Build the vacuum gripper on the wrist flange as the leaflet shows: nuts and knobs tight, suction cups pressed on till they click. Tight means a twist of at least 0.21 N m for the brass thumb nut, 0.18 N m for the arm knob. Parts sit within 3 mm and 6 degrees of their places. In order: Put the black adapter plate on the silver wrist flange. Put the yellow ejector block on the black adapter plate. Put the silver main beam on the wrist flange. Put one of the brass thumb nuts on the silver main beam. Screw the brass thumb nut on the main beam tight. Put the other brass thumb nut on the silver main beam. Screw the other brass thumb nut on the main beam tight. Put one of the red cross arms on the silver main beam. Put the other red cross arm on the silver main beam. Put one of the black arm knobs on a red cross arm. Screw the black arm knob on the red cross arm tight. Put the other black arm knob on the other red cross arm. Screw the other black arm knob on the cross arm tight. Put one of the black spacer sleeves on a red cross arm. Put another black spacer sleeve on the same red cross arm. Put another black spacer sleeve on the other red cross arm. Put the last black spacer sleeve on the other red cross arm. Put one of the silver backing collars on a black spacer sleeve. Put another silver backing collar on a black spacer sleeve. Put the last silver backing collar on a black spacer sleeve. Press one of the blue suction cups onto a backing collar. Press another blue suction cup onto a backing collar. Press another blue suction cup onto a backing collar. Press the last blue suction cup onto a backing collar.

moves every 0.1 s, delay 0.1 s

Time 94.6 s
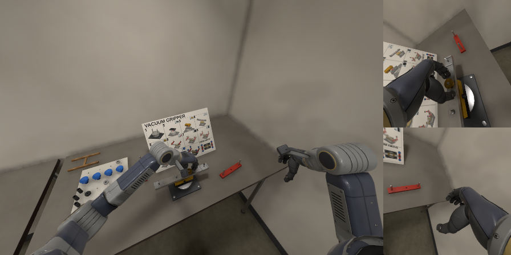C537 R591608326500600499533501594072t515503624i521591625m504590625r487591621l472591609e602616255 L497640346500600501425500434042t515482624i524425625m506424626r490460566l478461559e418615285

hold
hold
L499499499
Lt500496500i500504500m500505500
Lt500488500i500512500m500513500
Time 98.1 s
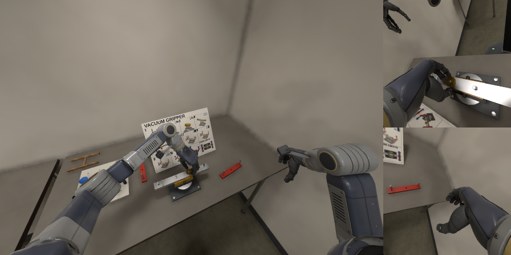C537 R591608325500600499533501594072t515503624i521591625m504590625r487591621l472591609e602616254 L496641346500600501410500543028t508474623i524425626m505436624r490459558l478459553e427599301

Lt504505501i500501500m501491501r500501505l500501503
Lm500502501r500501504
Lt502501500m499506501r500500502l501500502
L499500500500497500500r500500502
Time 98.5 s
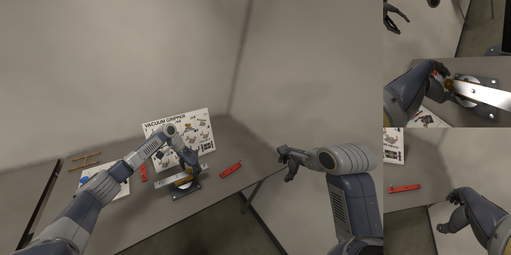C537 R591608326500600499533501594072t515503624i521591625m504590625r487591621l472591609e602616255 L496641346500600501410500544043t514482624i524424625m507422625r490460564l478460557e427599302

L499500499500478500500
L499500498500458500500l500500502
L498499498500450500500e475524471
L499499498500448500500
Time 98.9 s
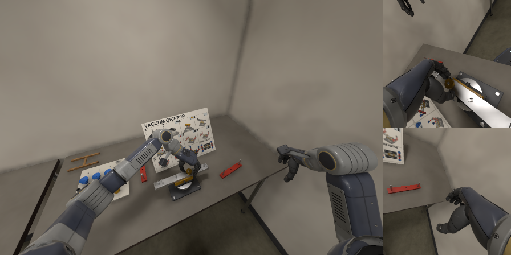C537 R591608326500600499533501594072t515503624i521591625m504590625r487591621l472591609e602616255 L496641345499600500400499503042t515482624i524425626m506425625r490460566l479461559e421604296

L500500499500448500500
L501499499501452499500
L500499500501470499500
L500499499500489500500
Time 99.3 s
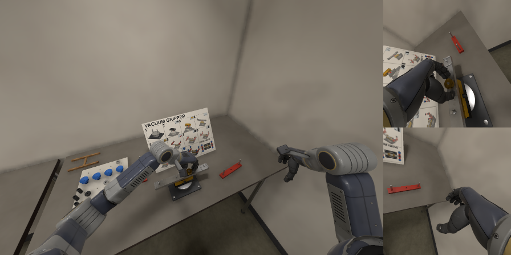C537 R591608326500600499533501594072t515503624i521591625m504590625r487591621l472591609e602616255 L497641346500600501423501436042t515482624i524425626m506425625r490460566l478461560e417614286

L499500499
hold
hold
hold
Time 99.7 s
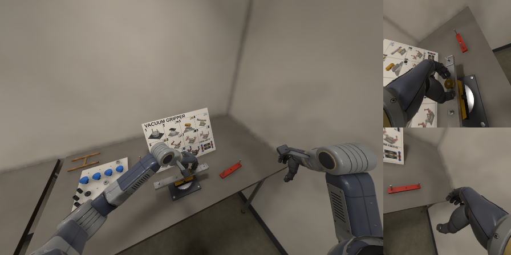C537 R591608326500600499533500594072t515503624i521591625m504590625r487591621l472591609e602616255 L497641346500600500426500433042t515482624i524425626m506425625r490460566l478461560e418615285

hold
L499500498
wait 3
Lt500492500i500509500m500508500
Lt500489500i500512500m500512500
Lt500489500i500512500m500512500
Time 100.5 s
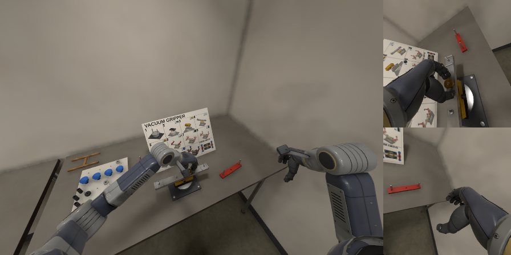C537 R591608326500600499533501594072t515503624i521591625m504590625r487591621l472591609e602616255 L497641345500600500426500433033t515478624i524430626m506429626r490460566l478461560e418615285

Lt500497500i500506500m500505500
Lt501494498i500504498m500503498
Lt502477492i498511496m500511495r500499498l501500498
Lt504464484i497517493m499517491r500500497
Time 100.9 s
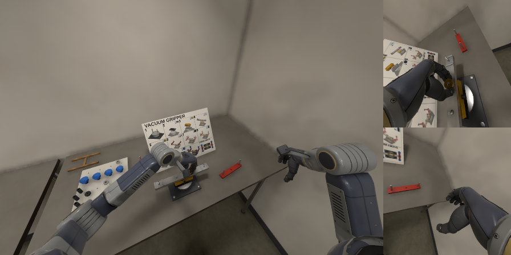C537 R591608326500600499533501594072t515503624i521591625m504590625r487591621l472591609e602616255 L497641345500600500426500433022t515473624i524437625m506435625r490460566l478461560e418615285

Lt505461481i497519492m499519490r500500497l501500497
Lt504461481i497521492m499521490r500500497
Lr500500497l500500498
L499499500500509500500t504462482m500520491r500500497l500500498
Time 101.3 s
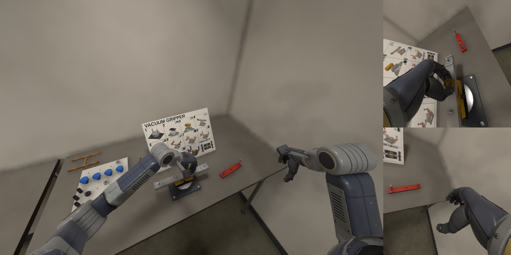C537 R591608326500600499533500594072t515503624i521591625m504590625r487591621l472591609e602616255 L497641345500600500425500433019t516471624i524438625m504436625r490460562l479460556e418615285

L499499500500524500500t504464483i497518493m501519491r500500497l500500498
L499499500500535500500t502467486i497517494m502516493r500499497l500499498
L500499499500539500500t498470488i497516494m502513494l500499498
L500500498500540500500t494472489i497515494m501511495r500499498l500499498
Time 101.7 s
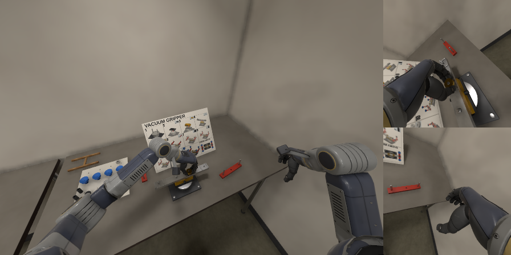C537 R591608326500600499533500594072t515503624i521591625m504590625r487591621l472591609e602616255 L496641346499600500406500466018t523471624i524436626m505439624r490459558l479460553e417611288

L500500496500540500500t489475490i498515495m500508496l500499498
L499500495500541500500t484477491i499515495m500506497r499499499e516479524
L500500494499541500500t485476491i499519494e521477525
L500500494499532500500t487474490i499520493m501506497r500499499e521482519
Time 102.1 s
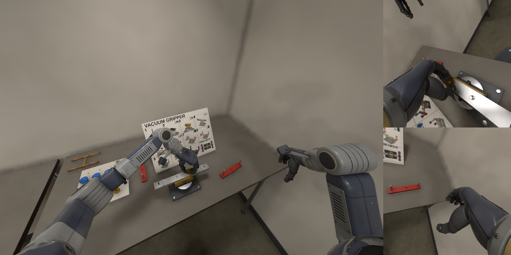C537 R591608326500600499533501594072t515503624i521591625m504590625r487591621l472591609e602616254 L496640346500600501403500523018t523470623i523433626m505441624r490458557l478459551e421603296

L500500493500517500500t486473489i498521493r500498499
Lt493472489i497523492m501505498
Lt499474490i498519494m501502499
Lt509487496i498517495m501501500
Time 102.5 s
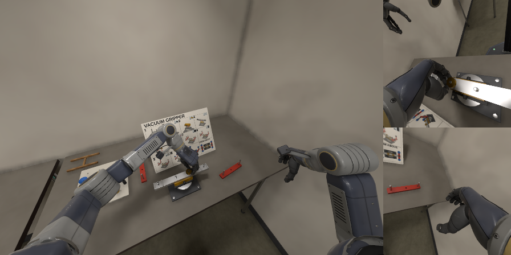C537 R591608325500600499533501594072t515503624i521591625m504590625r487591621l472591609e602616254 L497641346501600501410501543004t504461620i523436625m505447622r490457556l478458551e426598301

Lt505494499i499509498
Lt499500500i499500500m499500500
Lt499501500i499498500m500498500
Lt500502499i500497499m500496499
Lt501503499i500497499m500495499
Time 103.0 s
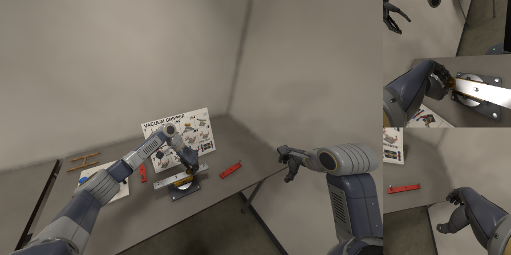C537 R591608325500600499533501594072t515503624i521591625m504590625r487591621l472591609e602616254 L497641346501600501410501543008t503463621i523434626m505446623r490457556l478458551e426598301

Lt503510502i500493500m500487501r500501502l500501501
L498499492t507516503i500487500m501478502r500502505l500501504
Lt508514503i500487500m501474503r500501504l500501503
Lt507510502i500496500m502487501r500502506l501501505
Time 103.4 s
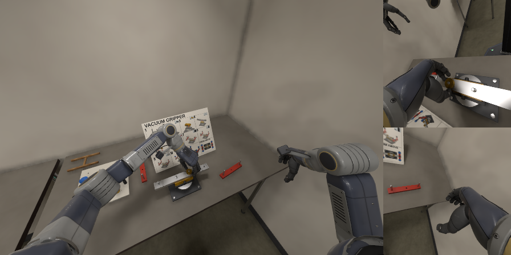C537 R591608325500600499533500594072t515503624i521591625m504590625r487591621l472591609e602616254 L497640345501600501410501544035t509476623i523423625m505428624r490458559l478460554e426598301

Lt504505501i500503500m501499501r500501505l500500503
L499496501m500504501r500501505l500500503
L499488500t501500500r500500502
L498483499500496500500t501500500r500500501
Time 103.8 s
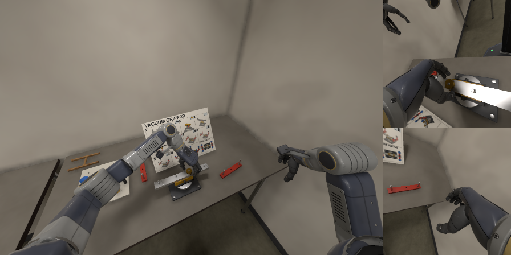C537 R591608326500600499533501594072t515503624i521591625m504590625r487591621l472591609e602616255 L496639345500600501410500544045t514483624i523423625m506423625r490460565l478460558e426598302

L495482498500490500500l501500501
L490485497500486500500
L484489496500483500500l501501501
L480493497500481500500e477507485
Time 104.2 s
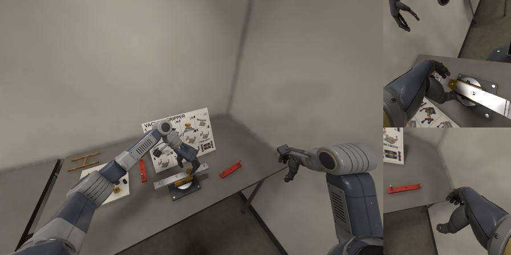C537 R591608326500600499533500594072t515503624i521591625m504590625r487591621l472591609e602616255 L494633345500600501404500529044t515483624i523423625m506423626r490460566l479460559e422598301

L479495496500481500500e477507484
L479497496500482500500
L479499496500482500500
L479500496500482500500
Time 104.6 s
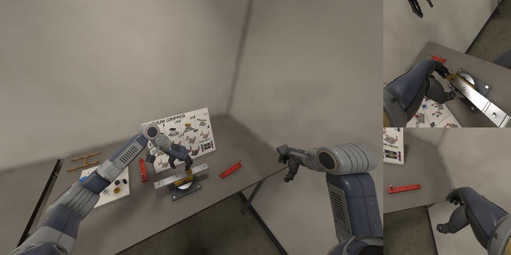C537 R591608326500600499533501594072t515503624i521591625m504590625r487591621l472591609e602616255 L485631344500600501400500501044t515483624i523423625m506423626r490460566l479461559e412602293

L479501496500481500500
L478501495500481500500
L478501495500482500500
L478502496500482500500
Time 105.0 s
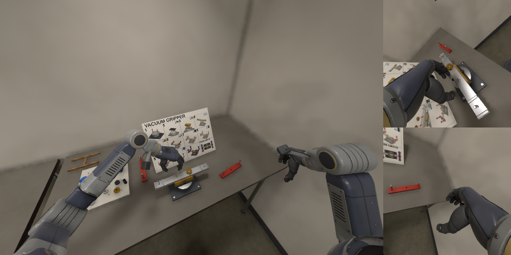C537 R591608326500600499533501594072t515503624i521591625m504590625r487591621l472591609e602616255 L476631343500600501404500472044t515483624i523423625m506423626r490460566l479461559e406608283

L479502496500482500500e490508479
L479502496500482500500
L479502496500481500500
L480502495500481500500
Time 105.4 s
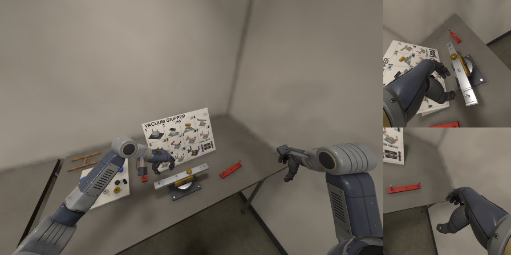C537 R591608326500600499533501594072t515503624i521591625m504590625r487591621l472591609e602616255 L466633341500600501416500446044t515483624i523423625m506423626r490460566l479461559e402612274

L479502496500482500500
L479502497500482501500
L479502496500482501500
L479502495500482500500
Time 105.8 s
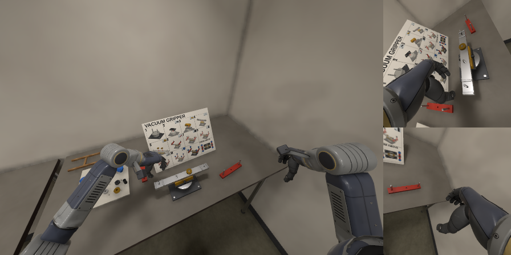C537 R591608326500600499533501594072t515503624i521591625m504590625r487591621l472591609e602616255 L457634340500600501434500425044t515483624i523423625m506423626r490460566l479461559e401617265

L479502496500481500500e501507485
L479502496500481500500
L480502496500482500500
L479501496500482501500
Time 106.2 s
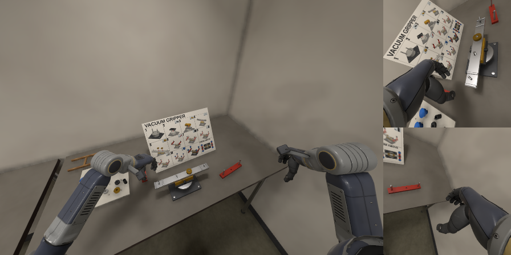C537 R591608326500600499533500594072t515503624i521591625m504590625r487591621l472591609e602616255 L448635339500600501458501409044t515483624i523423625m506423626r490460566l479461559e402621257

L479502496499482501500
L480502496500482500500
L479502496500481500500
L480502496500481500500
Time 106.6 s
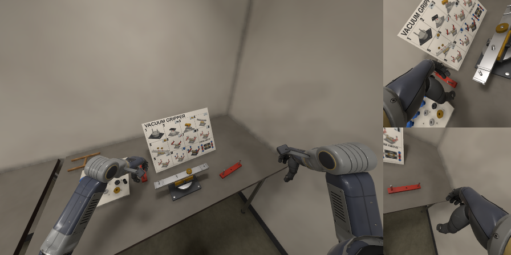C537 R591608326500600499533501594072t515503624i521591625m504590625r487591621l472591609e602616255 L439636338500600500485500401044t515483624i523423625m506423626r490460566l479461559e405624252

L479502496500481501500e504503494
L479503496500482501500e503503495
L479503497500482500500e504503496
L480503497500482500500
